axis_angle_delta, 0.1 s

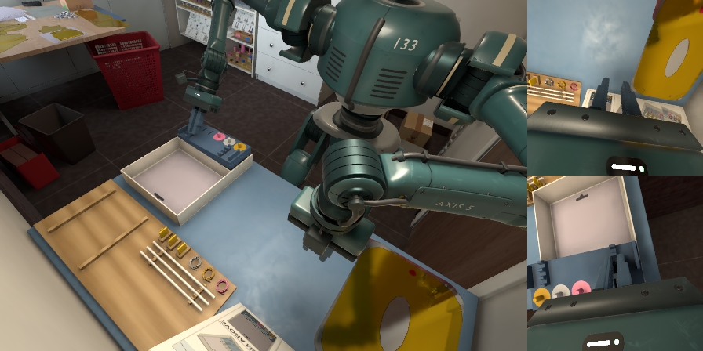R 323 -383 860, 58 8 -81, 0 -100 -9, 9. L 488 123 964, -9 1 -100, -1 100 1, 22. Base. Camera 728 145 1371, -57 -36 -74, -60 80 8

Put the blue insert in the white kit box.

right position: 0.0 0.0 -0.6; rotation: -0.94 0.09 -0.32 1.6; gripper: 0.0
base: 0.0 0.0 0.0
